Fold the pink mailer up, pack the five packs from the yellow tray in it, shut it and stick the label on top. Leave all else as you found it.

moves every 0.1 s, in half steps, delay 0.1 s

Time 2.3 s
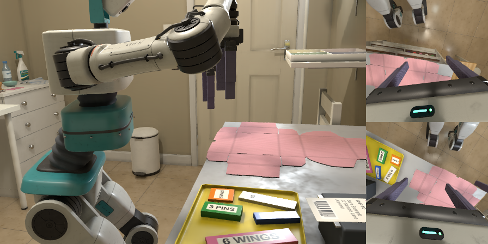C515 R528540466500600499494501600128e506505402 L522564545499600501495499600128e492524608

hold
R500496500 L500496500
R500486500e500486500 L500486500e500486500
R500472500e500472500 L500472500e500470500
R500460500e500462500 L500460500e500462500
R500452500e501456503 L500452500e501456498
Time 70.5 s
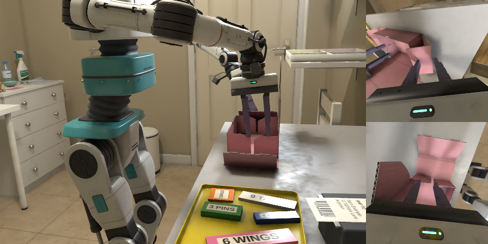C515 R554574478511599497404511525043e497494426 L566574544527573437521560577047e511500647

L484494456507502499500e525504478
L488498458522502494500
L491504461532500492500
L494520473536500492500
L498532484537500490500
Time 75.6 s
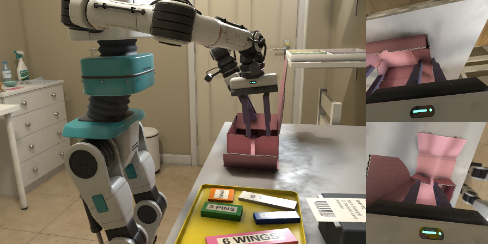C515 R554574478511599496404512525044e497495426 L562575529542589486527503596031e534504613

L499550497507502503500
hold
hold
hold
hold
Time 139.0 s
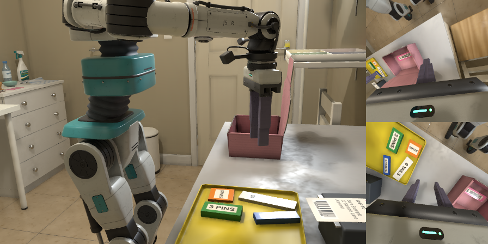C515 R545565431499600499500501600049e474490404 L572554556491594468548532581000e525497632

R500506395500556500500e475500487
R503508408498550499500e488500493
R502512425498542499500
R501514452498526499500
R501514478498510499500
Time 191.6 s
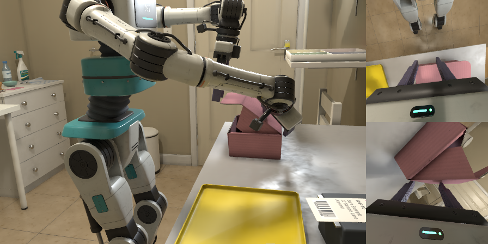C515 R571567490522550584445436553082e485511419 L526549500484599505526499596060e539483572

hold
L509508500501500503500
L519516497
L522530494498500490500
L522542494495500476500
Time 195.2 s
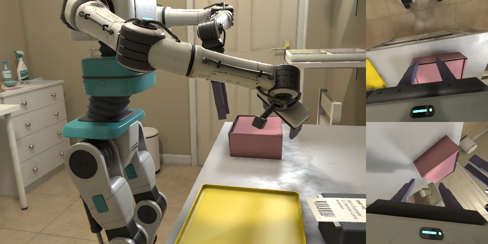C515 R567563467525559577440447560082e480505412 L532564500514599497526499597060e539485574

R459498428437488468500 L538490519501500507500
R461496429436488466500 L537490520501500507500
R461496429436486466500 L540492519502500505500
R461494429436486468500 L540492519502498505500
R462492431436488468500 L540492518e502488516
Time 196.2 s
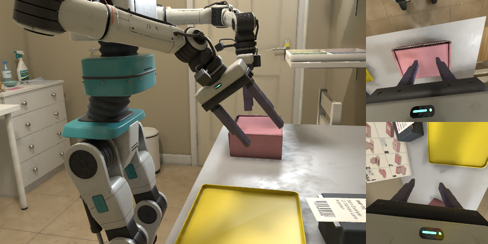C515 R545558425568573489432567530082e438487394 L556560510507600499526499597060e541483585

R478492401464488471500 L546500515498500495500
R488502388482488477500 L546502514498500495500
R491508380491490481500 L546502514500500496500
R493508386494490484500 L541502511500500496500
R494506419498492490500 L527502507500500496500
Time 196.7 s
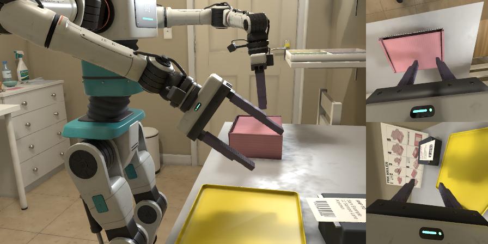C515 R541558398582555484446584510082e422485395 L567560514510599498526499597060e541484587

R495504456500496496500 L514500504
R500500474500498496500 L506500502
R501500477500498496500 L506500502
R502502475500498496500 L506500501
R500504474 L506500501
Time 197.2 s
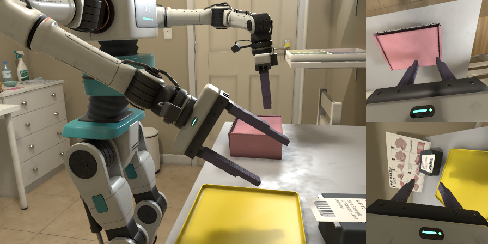C515 R540558387585550487450586507082e419484395 L570560515512599498526499597060e541484588

R500502476499500497500 L504500502
R500502476498498495500 L504500502
R501502477 L506500502499500497500
R502504475500498496500
R505508474500498496500 L504500502
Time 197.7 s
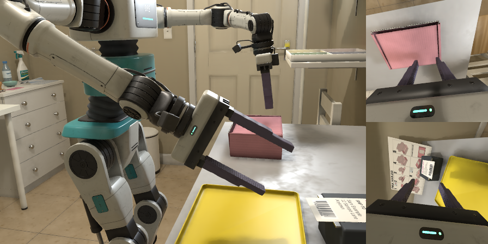C515 R540559379587547488453588505082e420485395 L572560515513599498526499597060e541484589

R509510474499498493500
R511512474499500493500 L502500501
R511512474501500494500 L502500501
R510510476501498494500
R508508486501498494500
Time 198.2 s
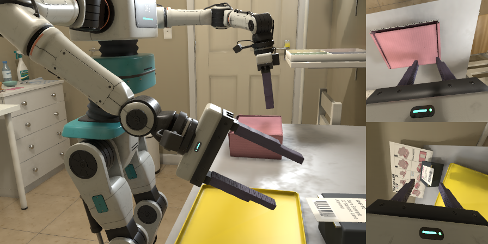C515 R543562373590542489458591504082e424486394 L572560515513599498526499597060e541484589

R505506493
R503502497
hold
hold
R504510495499502493460e521500496 L500500500500500500465
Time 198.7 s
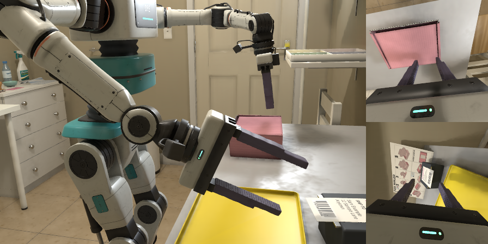C515 R544563371591540489460592504082e427487394 L572560515513599498526499597060e541484589

R508522491497502488460e538510499
R517528490496500485460e546524500
R520534494498500484500
R527524494498502488460
R530516496501502494476
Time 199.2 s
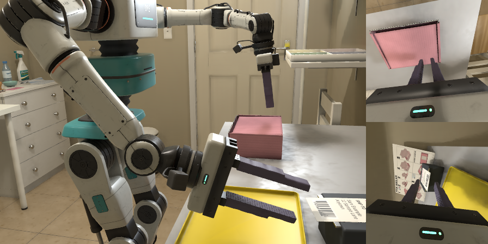C515 R548570370595529488471596503042e437491394 L572560515513599498526499597025e541484589

R529510498 L500500500
R528506497
R517502496
hold
L500500500
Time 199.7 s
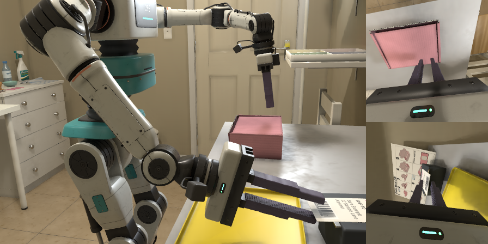C515 R554572369595527488473596503026e445495395 L572560515513599498526499597025e541484588

hold
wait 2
R500494500500500500474
R500490500
R500492500
hold
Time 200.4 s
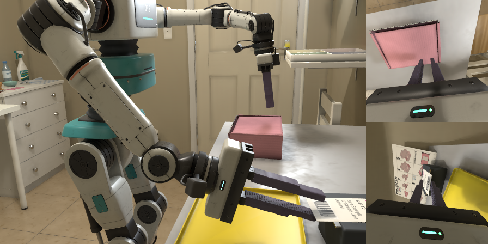C515 R554570369595527487473596503026e444495395 L572560515513599498526499597025e541484588

hold
R500498500
R497492501
R493484501
R484474502
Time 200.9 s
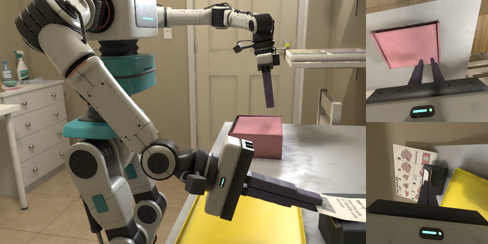C515 R554568369595527488473596503000e442493395 L572561515513599498526499597025e541484588

R478462501
R470452504
R458444510
R447444542500502500500
R441452577500506500500
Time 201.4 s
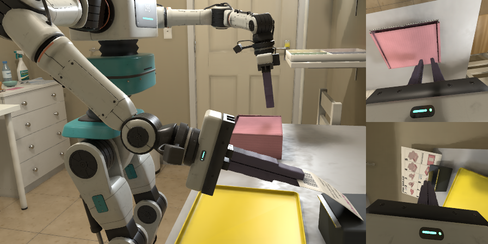C515 R545557371595527487473596503000e430488394 L572561515513599498526499597025e541484588

R449470602500508500500
R458488612499510502500
R461498616501510503500
R457498619501510503500
R471498627501510503500
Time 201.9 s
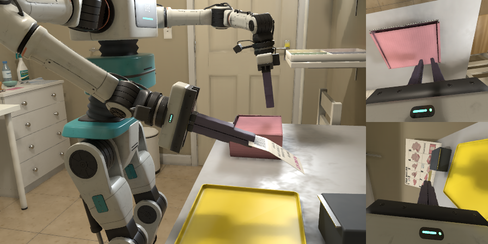C515 R532551400593529478472596506000e414483397 L572561515513599498526499597025e541484588

R491500631501506503500
R513502632499504502500e610542482
R529502630e647554494
R538500630e666560513
R539502630
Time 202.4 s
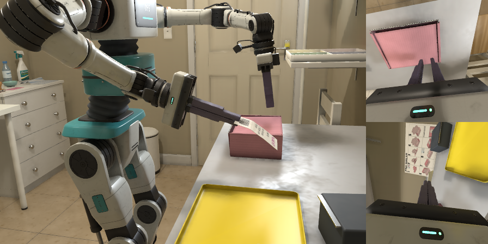C515 R533550436592530474470595507000e436492394 L572560515513599498526499597025e541484588

R539500630
R538502630e643572584
R538502630e625566598
R538502630e607558610
R535502624e587548612
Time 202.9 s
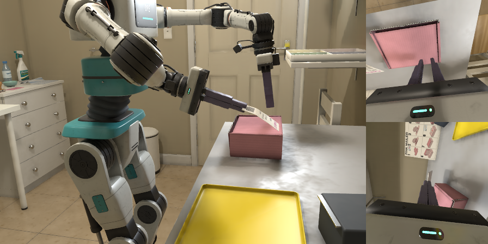C515 R545551475592530473471595507000e483514419 L572560515513599498526499597025e541484588

R532502616e567540607
R527502599e548528591
R521502577e531520570
R513500549e517510542
R506502527e508504521
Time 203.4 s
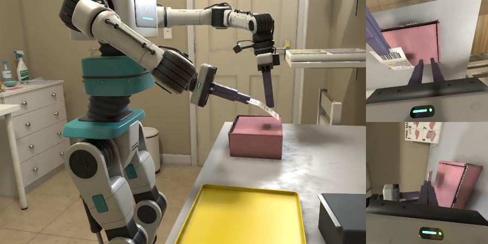C515 R552551498591530473471595507000e495521440 L572561515513599498526499597025e541484588

hold
hold
R500500500
R500500500500498500500
hold
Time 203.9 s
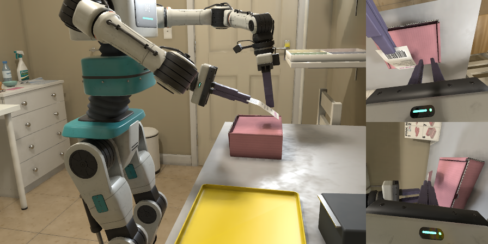C515 R552552500592530474470595507000e496522443 L572560515513599498526499597025e541484588

R500502500
R497516503
R494534508
R495540507 L503500493
R496538505 L504500480500502500500
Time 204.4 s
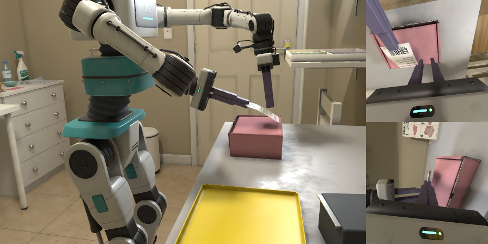C515 R551556501592530474471595507000e495524444 L572560515513599498526499597025e541484588

R494536504 L498504460
R492534503 L490508443e497502442
R490530502 L486516437e493504440
R491526500 L485522439
R493522501 L488530453
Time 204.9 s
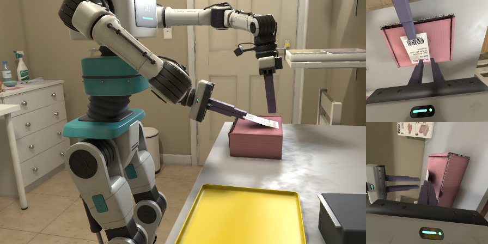C515 R549566502592530474471595507000e492528445 L571563502512599498527499596025e540485577

R495516502 L493532471
R497510501 L497530486
L500526496
L500520500
L500516500
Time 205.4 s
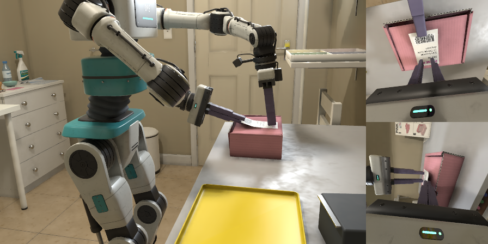C515 R549569502592530474471595507000e491530446 L569571497512599498527499596025e538490569

L500510500
hold
hold
L500508500
R499500502500500500514
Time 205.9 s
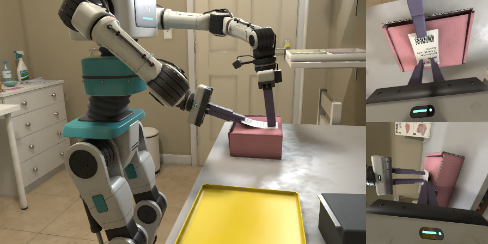C515 R549569502592530474471595507000e491530446 L569572497513599498527499596025e538491569

R499500502500500500512
hold
hold
hold
R494498499501500503500e504494500
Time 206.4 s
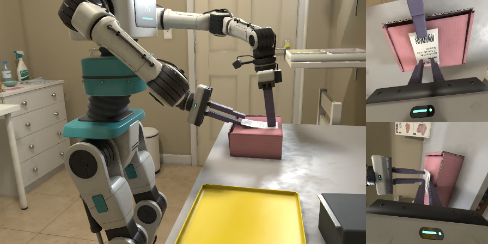C515 R548569502592530474471595507012e491530446 L569572497513599498527499596025e538491569

R484494502503500508500
R473492506506500522500
R464496508509500534500
R460506511510500537500
R460518511509502534500
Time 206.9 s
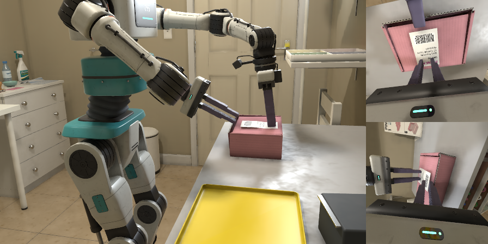C515 R541567504584548477453587512012e491529445 L569572497513599498527499596025e538491569

R466544509509502534500
R473570508510500533500e485514494
R490566502506500522500 L495508502501500503500
R510548498 L489510504
R512526497 L474510509501500507500
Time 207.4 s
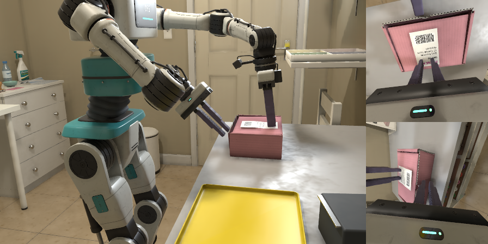C515 R535581506569570480432571518012e488532444 L569572497512599498527499596025e538491569

L460510513502500510500
L450512515504500511500e503498514
L443512517503500512500
L438512517503500512500
L443512517503500512500
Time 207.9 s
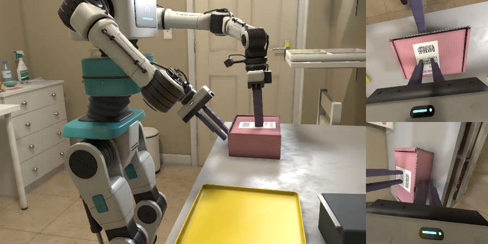C515 R536583505569570481432571518012e487533443 L558572500506600499526499596025e539490572

L451510513504500511500
L460510511503500508500
L475510507
L487508505
hold
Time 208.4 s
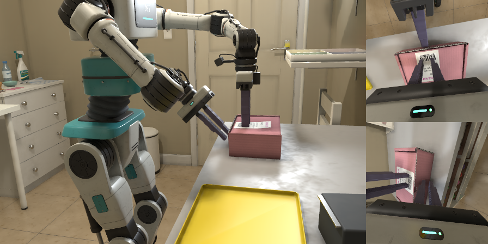C515 R536583505568570481432571518012e487533443 L549572502501600501526499596025e539491575

hold
R486492503500500500512 L495500502
R472482505 L497488503
R471470496 L499464506501500503500
R477458482501498503500 L505446513
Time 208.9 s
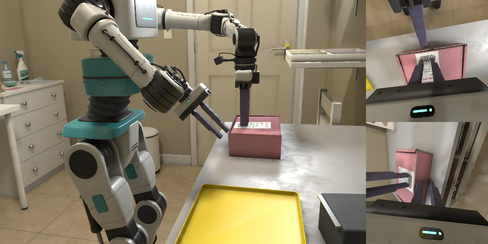C515 R532580506569570481432571518024e487533443 L548571502500600501527499596025e539491576

R481448459502494512500 L514444534e507462534
R485444439502490520500 L521448557
R488444427501486527500 L526454570
R490444424504484532500e470426402 L529458574
R490446422505482533500e460418406 L528460575
